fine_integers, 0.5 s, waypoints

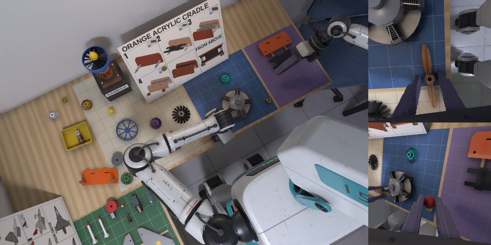R 418 -273 126, -1 50 -87, 1 -87 -50, 25. L 324 59 17, 0 0 -100, -99 -10 0, 39. Base. Camera 228 259 1124, 17 -9 -98, -45 -89 0
41848,-27318,12622,-26225,-214,36,2462,32439,5931,1712,23286,-21064,48,3863,0,0,0

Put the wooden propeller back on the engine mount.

41859,-27336,12611,-26224,-214,39,0,32391,5836,1485,23283,-21060,71,0,-18,-1,1
